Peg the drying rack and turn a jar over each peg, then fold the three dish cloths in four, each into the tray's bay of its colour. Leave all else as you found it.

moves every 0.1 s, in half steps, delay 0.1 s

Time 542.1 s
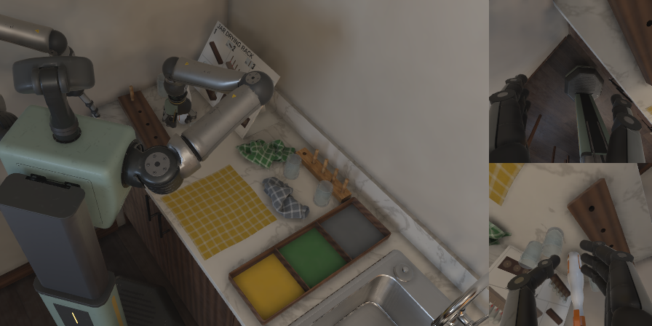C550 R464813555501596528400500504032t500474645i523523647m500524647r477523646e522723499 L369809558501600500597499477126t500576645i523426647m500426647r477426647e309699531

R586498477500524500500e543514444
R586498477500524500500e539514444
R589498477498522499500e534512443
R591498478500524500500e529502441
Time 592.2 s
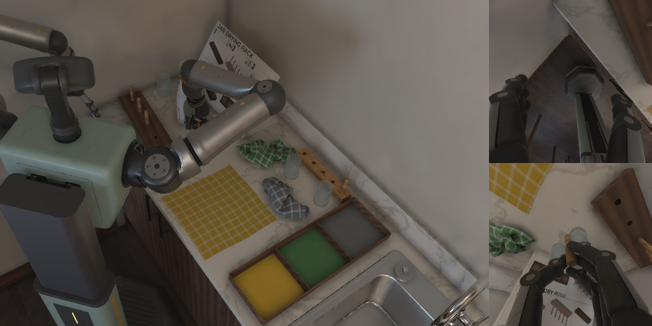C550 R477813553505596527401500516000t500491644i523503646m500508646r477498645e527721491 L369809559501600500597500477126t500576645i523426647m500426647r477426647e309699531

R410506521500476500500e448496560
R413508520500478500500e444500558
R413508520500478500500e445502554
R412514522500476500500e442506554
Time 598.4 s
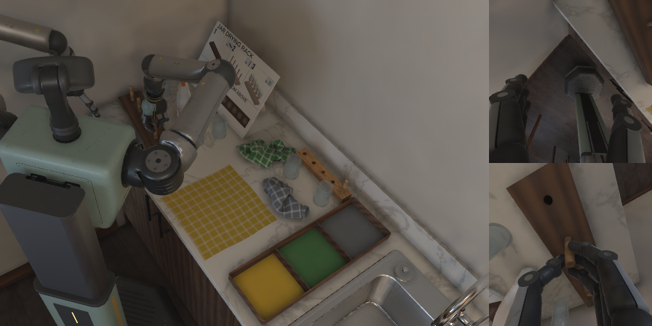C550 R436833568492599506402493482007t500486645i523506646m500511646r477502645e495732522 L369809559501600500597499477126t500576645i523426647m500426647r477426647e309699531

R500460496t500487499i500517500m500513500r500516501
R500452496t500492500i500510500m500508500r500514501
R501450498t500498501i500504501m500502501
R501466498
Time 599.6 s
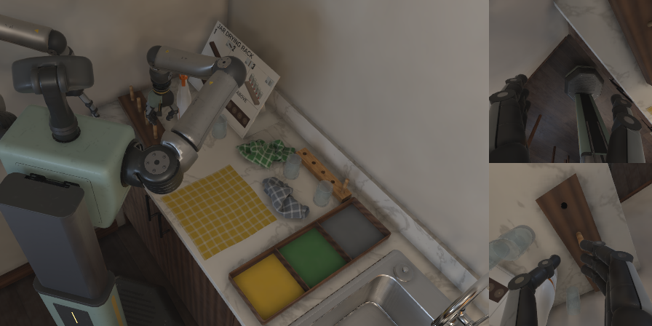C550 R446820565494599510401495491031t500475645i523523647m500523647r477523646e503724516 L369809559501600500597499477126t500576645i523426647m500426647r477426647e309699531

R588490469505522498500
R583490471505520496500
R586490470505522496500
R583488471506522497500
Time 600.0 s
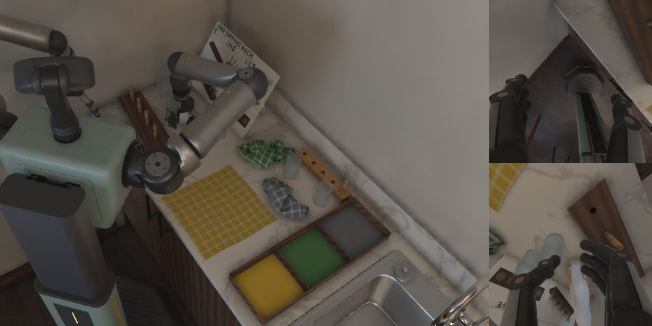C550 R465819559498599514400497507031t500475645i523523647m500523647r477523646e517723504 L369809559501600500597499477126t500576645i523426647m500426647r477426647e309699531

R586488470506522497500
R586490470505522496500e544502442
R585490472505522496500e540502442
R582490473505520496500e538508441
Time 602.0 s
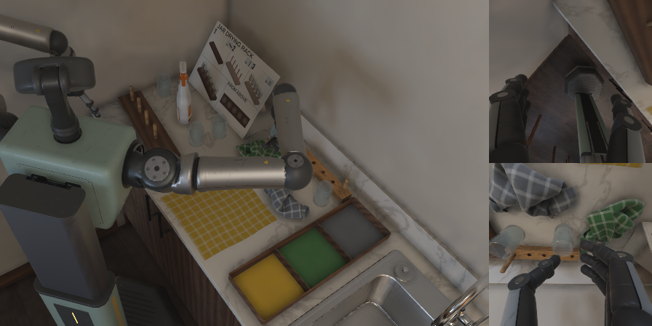C550 R560816528519596519431500572031t500475645i523523647m500523647r477523646e547743443 L370809558501600501597499477126t500576645i523426647m500426647r477426647e309699531

R579502469501516498500
R581502470501516498500
R582504468501516498500
R582504468501516498500
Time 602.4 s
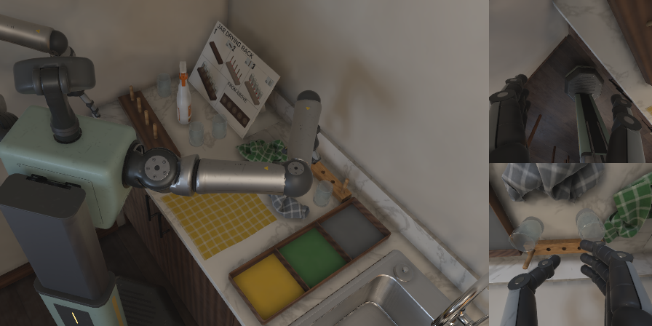C550 R579817521521596517440499580031t500475645i523523647m500523647r477523646e547745439 L370809558501600500597500477126t500576645i523426647m500426647r477426647e309699531

R582502468501516498500
R582502468499516497500e498488515
R579504469498516499500e500484521
R581502470501518498500e500486528
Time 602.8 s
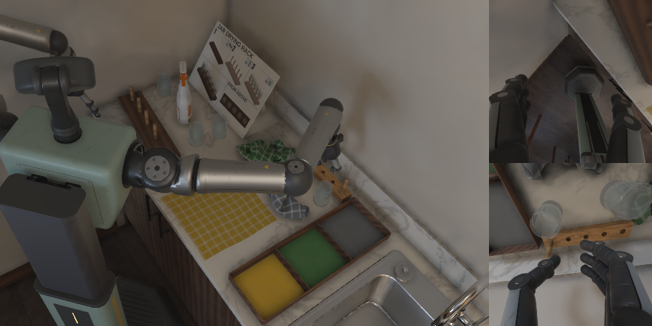C550 R598819514523596514450500587031t500475645i523523647m500523647r477523646e547745440 L370808558501600501597500477126t500576645i523426647m500426647r477426647e309699531

R578516468501516498500
R572526474501514498500
R542536482
R513540493
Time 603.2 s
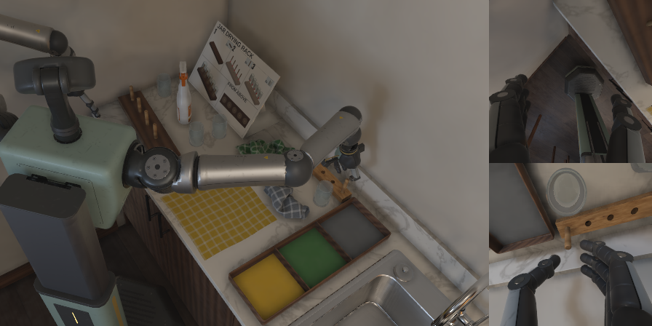C550 R614824508525596511460499592031t500475645i523523647m500523647r477523646e547743446 L370809558501600501597500477126t500576645i523426647m500426647r477426647e309699531

R497536498
R494528499500502500500
R495524497
R497520498
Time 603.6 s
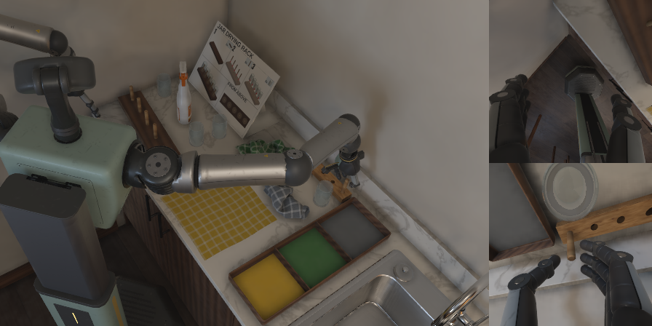C550 R615831508525596511461500592031t500475645i523523647m500523647r477523646e547745448 L369809558501600501597500477126t500576645i523426647m500426647r477426647e309699531

R497516498e502512505
R497510498e501510503
R497506498e501504503
R498502499e501502507
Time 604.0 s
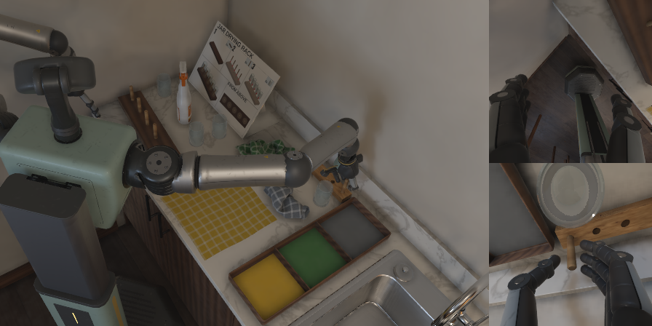C550 R615835507525596511461500592031t500475645i523523647m500523647r477523646e547747448 L370809558501600500597500477126t500576645i523426647m500426647r477426647e309699531

hold
hold
R496496500
hold
hold
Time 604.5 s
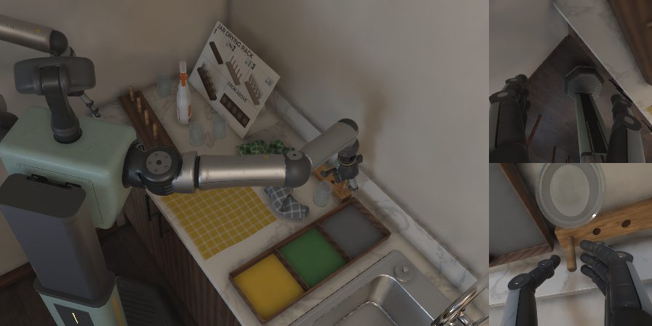C550 R615836508525596511461500592031t500475645i523523647m500523647r477523646e547747449 L370809558501600500597500477126t500576645i523426647m500426647r477426647e309699531

hold
R497496498
R494496499
hold
R497496498
hold
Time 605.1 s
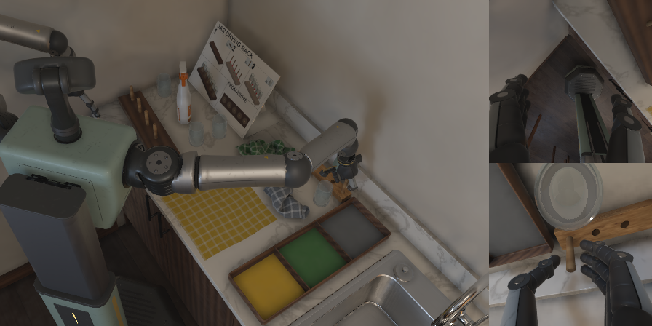C550 R614835508525596511461500592031t500475645i523523647m500523647r477523646e547747448 L370809558501600500597500477126t500576645i523426647m500426647r477426647e309699531

hold
Rt500503500i500496500m500496500r500497500
Rt500505500i500495500m500494500r500496500
Ri500495500r500496500
Rt500505500i500494500m500494500r500496500
Rt500505500i500495500m500494500r500496500
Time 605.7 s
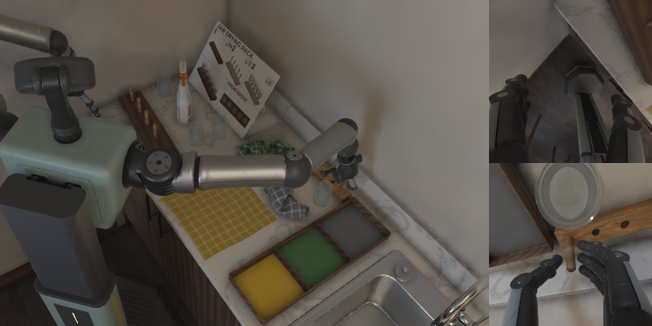C550 R614835508525596511461500592022t500479645i523519647m500518647r477520646e547747448 L370809558501600500597500477126t500576645i523426647m500426647r477426647e309699531

Ri500494500m500494500r500496500
Rt500504500i500494499m500494499r500496500
Rt500504500i500494499m500494499r500496500
Rt500499500i500495500m500499500r500496500
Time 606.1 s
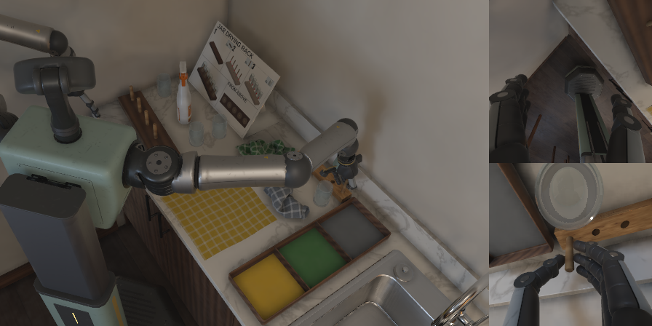C550 R614835508525596511461500592012t500483645i523512647m500512647r477515646e547747448 L370809558501600500597500477126t500576645i523426647m500426647r477426647e309699531

Rt500499500i500496500r500496500
Ri500496500r500496500
Ri500495500r500496500
Rr500495500
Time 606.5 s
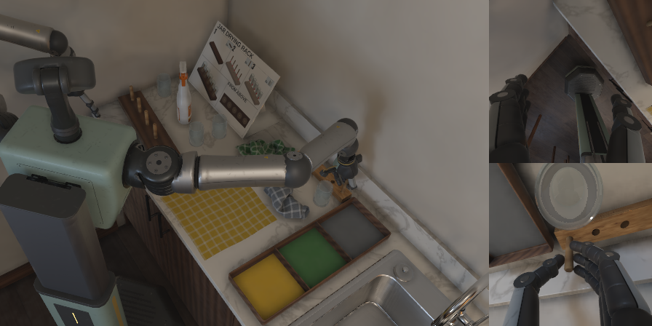C550 R614835508525596511461500592013t500482645i523507646m500512647r477511646e547747448 L369809558501600500597500477126t500576645i523426647m500426647r477426647e309699531

Rr500495500
Rr500495500
Rt500503499m500497499r500500499
Rt500506498i500498499m500496498r500500499
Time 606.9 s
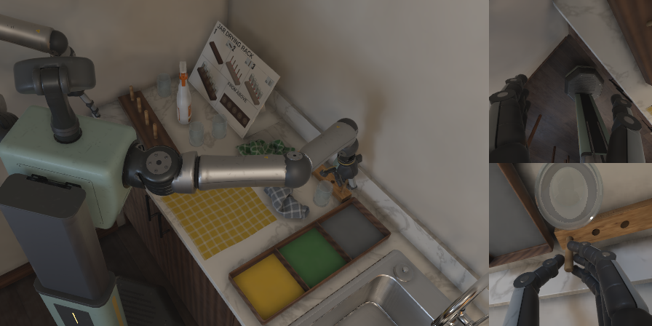C550 R614835508525596511461500592012t500482645i523504647m500512647r477505646e547747448 L370809558501600500597500477126t500576645i523426647m500426647r477426647e309699531

hold
Ri500498499m500495499
hold
hold
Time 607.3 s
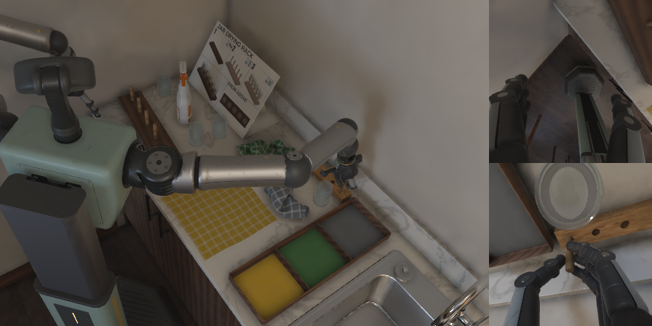C550 R614835508525596511461500592010t500484644i523503646m500512647r477506646e547747448 L370809558501600500597500477126t500576645i523426647m500426647r477426647e309699531

R497492498m500494498
R497488498r500499500
R498482499
R497474496
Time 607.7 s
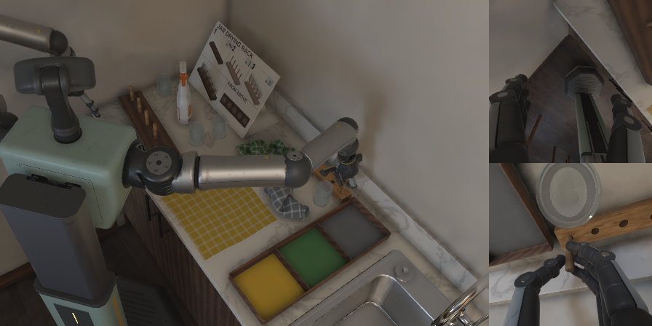C550 R614834508525596511461500592010t500484644i523502646m500512647r477506646e547747448 L370809558501600500597500477126t500576645i523426647m500426647r477426647e309699531

R497466496
R497458496
R496438495
R490416497
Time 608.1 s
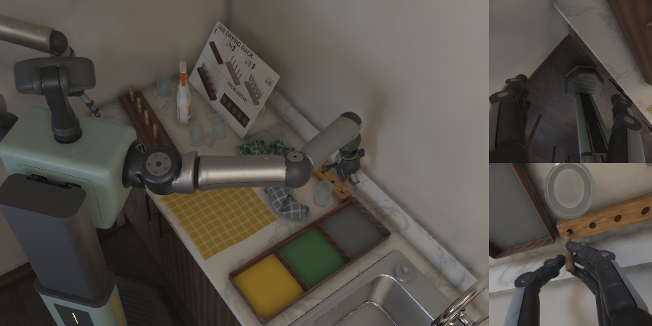C550 R614824507525596511461499592010t500484644i523502646m500512647r477505646e547745447 L370809558501600500597500477126t500576645i523426647m500426647r477426647e309699531

R471416502499496497500
R448428510499492497500
R433454517498488499500e498492483
R423480523499486502500e497488485
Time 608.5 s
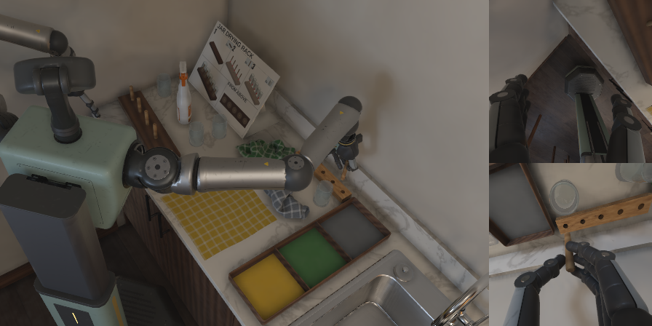C550 R605810510525596513456500590010t500484644i523502646m500512647r477505646e547743442 L369808558501600500597500477126t500576645i523426647m500426647r477426647e309699531

R416494526499486502500e497486485
R411496528500486500500e496484486
R411496528500484500500e498488492
R409496527499484502500e498488499
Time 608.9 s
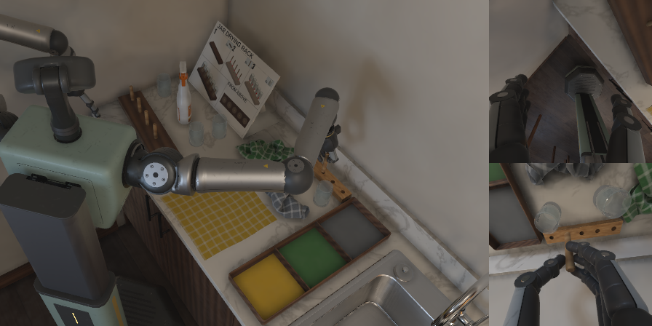C550 R589809516524596515447500585010t500484644i523502646m500512647r477505646e546741439 L370809559501600500597500477126t500576645i523426647m500426647r477426647e309699531

R409498527499484502500e499484506
R413498529500484500500
R412496531500484500500
R407498530501484503500
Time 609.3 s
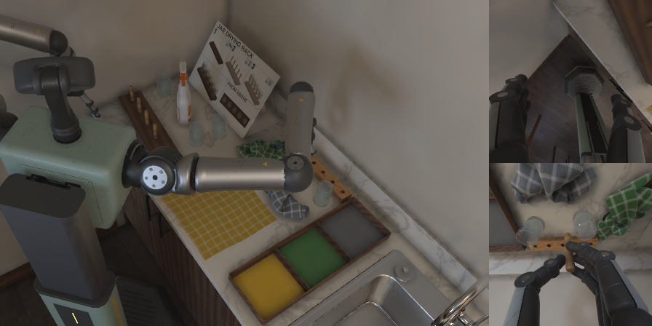C550 R569809523522596517437501578010t500484644i523502646m500512647r477505646e546739439 L369809558501600500597500477126t500576645i523426647m500426647r477426647e309699531

R408498529501484503500e500490525
R410496530499482502500e499486530
R411498528499484502500
R410496530502484501500
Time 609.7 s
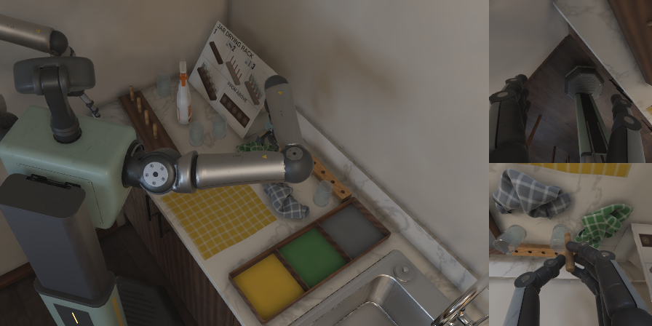C550 R550809530520596519428501569010t500484644i523502646m500512647r477505646e546736444 L370809558501600500597500477126t500576645i523426647m500426647r477426647e309699531

R410496530502482501500
R412498526500482500500
R409500522499482502500e487464548
R408502517499480502500t500503499i500499500m500493497e486466545
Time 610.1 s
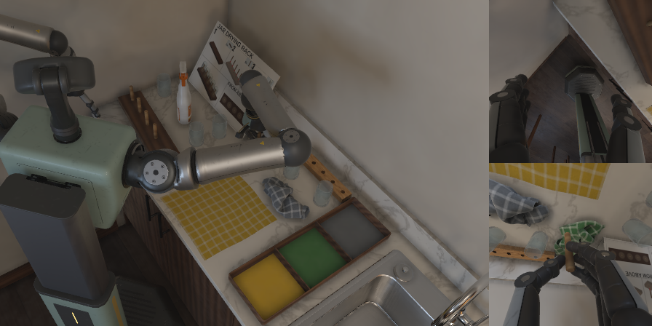C550 R528809537516596522419500558010t500484644i523502646m500512647r477505646e543728455 L369809558501600500597500477126t500576645i523426647m500426647r477426647e309699531

R406502512500476500500e484470544
R407506507500476500500
R409506506501476503500
R408506508501474503500
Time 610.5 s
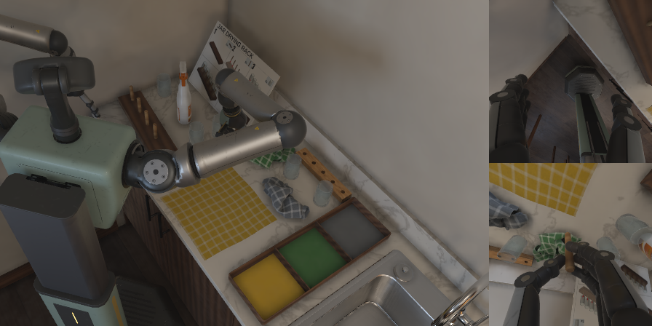C550 R510810539513596525411501545010t500484644i523501646m500511647r477505646e541723462 L369809558501600500597500477126t500576645i523426647m500426647r477426647e309699531

R409506506500474500500e476474555
R408506505500474500500e468472560
R407504507500476500500e465474563
R407506507499476502500e465482563
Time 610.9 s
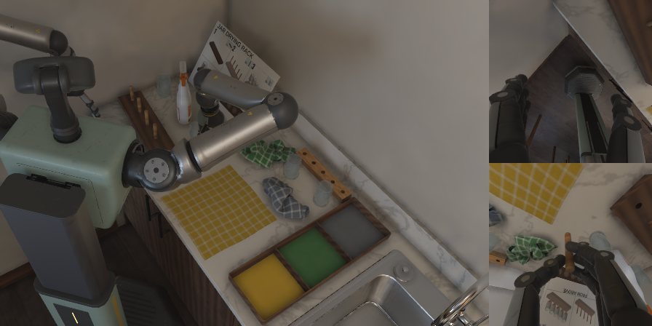C550 R490811542508596527404500527010t500484644i523501646m500511647r477505646e535718474 L369809559501600500597500477126t500576645i523426647m500426647r477426647e309699531

R409506506499474502500e461484561
R409506506500474500500e458484563
R407506507502474501500e453486563
R407508507502476501500e449490563
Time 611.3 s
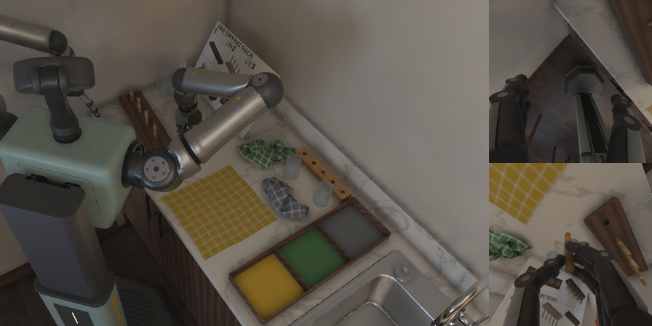C550 R469813544503596527400501508010t500484644i523501646m500511647r477505646e526714488 L369809559501600501597500477126t500576645i523426647m500426647r477426647e309699531

R413514508499476502500e447498562
R416522510499476502500
R436534512500484500500
R458544509500490500500
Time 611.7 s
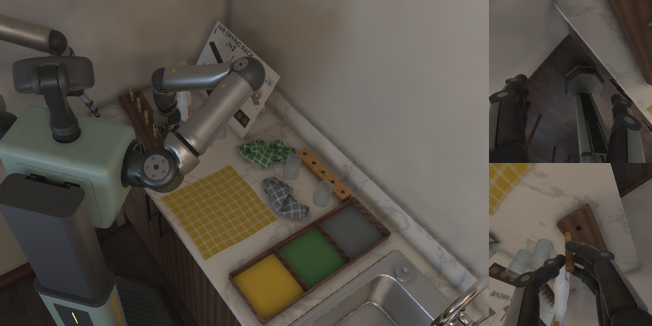C550 R450817546498596527400500490010t500484644i523501646m500511647r477505646e514713501 L369809559501600501597499477126t500576645i523426647m500426647r477426647e309699531

R480540507
R493532505
R499518502502500501500
hold
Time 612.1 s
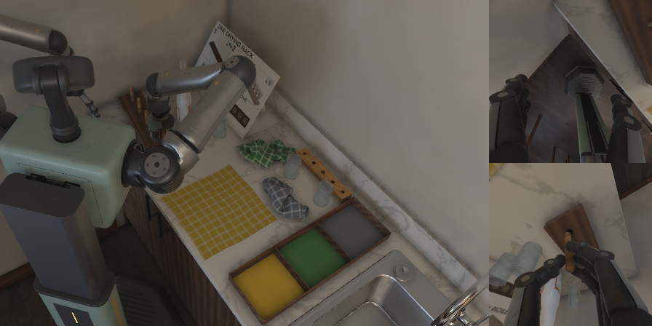C550 R446826548497596527401500488010t500484644i523501646m500511647r477505646e508719509 L369809559501600500597499477126t500576645i523426647m500426647r477426647e309699531

hold
R499498497
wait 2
R501500498
R502500497
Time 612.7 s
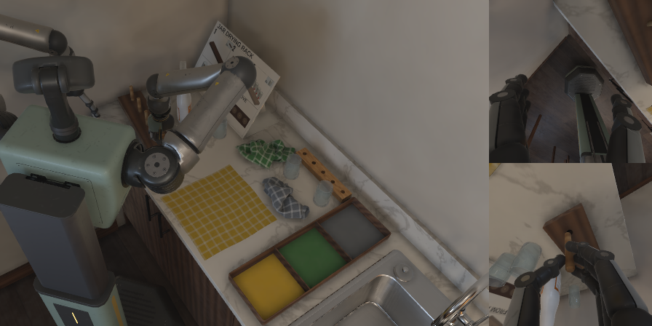C550 R446826548497596527401500488010t500484644i523501646m500511647r477505646e509719509 L369809559501600500597499477126t500576645i523426647m500426647r477426647e309699531

R502500497
hold
hold
R499500497501500503500
R499502497502500505500
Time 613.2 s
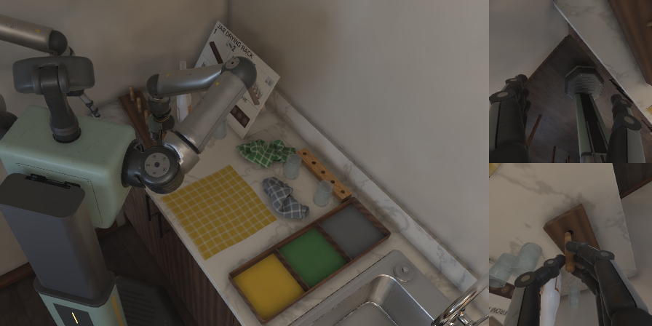C550 R446826548497596527401500488010t500484644i523501646m500511647r477505646e509719509 L369809559501600500597499477126t500576645i523426647m500426647r477426647e309699531

R499504497501500507500
R499504497501500507500
R499504497
R499504497
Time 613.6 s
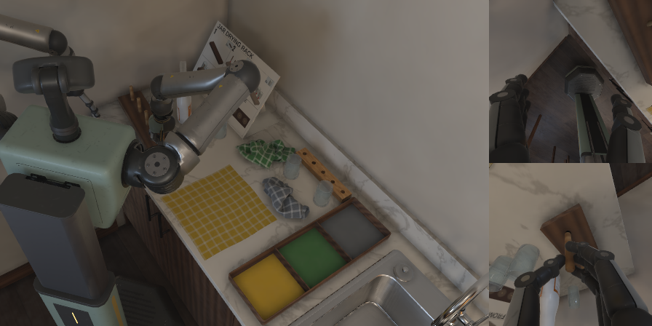C550 R446827548492596528401496488010t500484644i523501646m500511647r477505646e512721508 L369809559501600500597499477126t500576645i523426647m500426647r477426647e309699531

R499502497
R501504498
R501506498
R501506498e496498503
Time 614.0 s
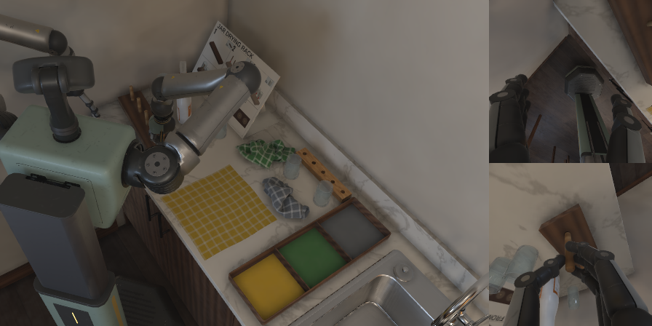C550 R446828548492596528401495488010t500484644i523501646m500511647r477505646e512722508 L369809559501600500597499477126t500576645i523426647m500426647r477426647e309699531

R499508497e495502504
R499512497e497508505
R499512497
R499512497
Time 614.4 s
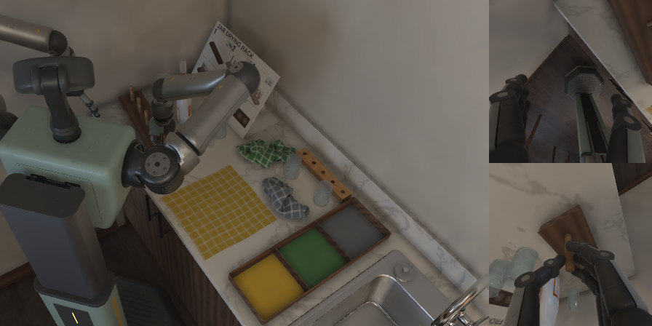C550 R446831548492596528401495488010t500484644i523501646m500511647r477505646e511723509 L369809559501600500597499477126t500576645i523426647m500426647r477426647e309699531

R501512498
R501510498
R499506497
R499504497
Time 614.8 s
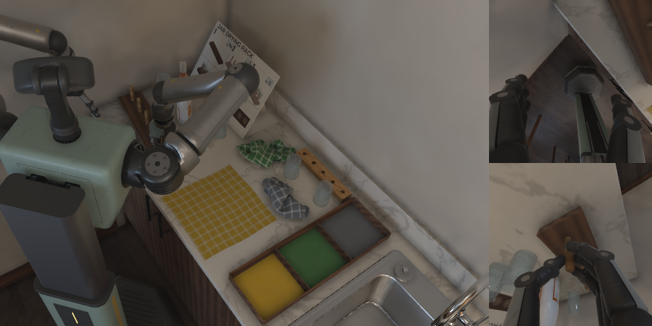C550 R446833548492596528401495488010t500484644i523501646m500511647r477505646e511725510 L369809559501600500597499477126t500576645i523426647m500426647r477426647e309699531

hold
R502502497
hold
hold
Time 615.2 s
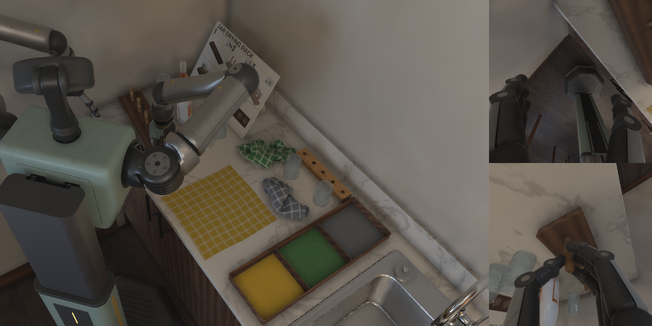C550 R446834548492596528401495488010t500484644i523501646m500511647r477505646e511725510 L369809558501600500597499477126t500576645i523426647m500426647r477426647e309699531

Rt500503499m500495498
R499498497t500501500m500498500
R499496497t500499500m500501500
Ri500501500r500501500
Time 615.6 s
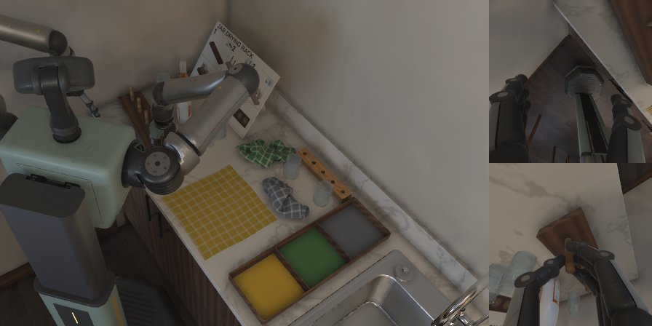C550 R446834548492596528401495488010t500484645i523501646m500511647r477505646e511725510 L369809559501600500597499477126t500576645i523426647m500426647r477426647e309699531

R501496498t500499500i500502500m500501500r500502500
R501494498t500499500m500501500
R499488497t500496500i500504500m500503500r500504500
R499480497t500493500i500510501m500507500r500510501
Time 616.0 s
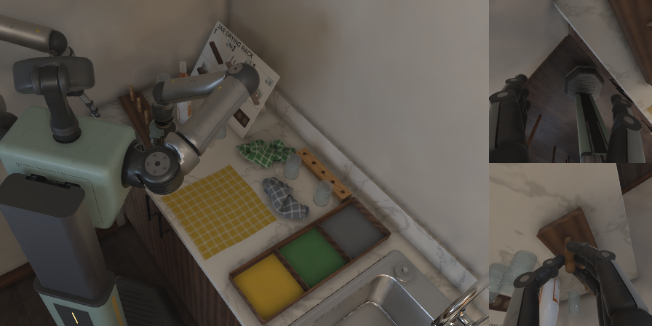C550 R446834548492596528401495488013t500482645i523503646m500513647r477506646e511725510 L369809559501600500597499477126t500576645i523426647m500426647r477426647e309699531

R501470498t500490500i500515501m500510499r500515501
R501460498t500488500i500516501m500511500r500517501
R499452497t500487500i500517500m500512499r500516500
R501448498t500487500i500518500m500512500r500514500
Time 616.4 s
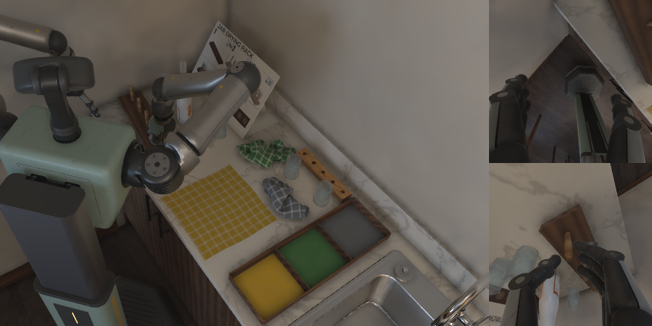C550 R446827548492596528401495488030t500474645i523515646m500522647r477519646e512721508 L369809559501600500597499477126t500576645i523426647m500426647r477426647e309699531

R501448498t500487500i500517500m500512500r500513500e501466482
R499452497t500490500i500513500m500510500r500510500
R499464497t500494500m500506500
R501476498t500498500
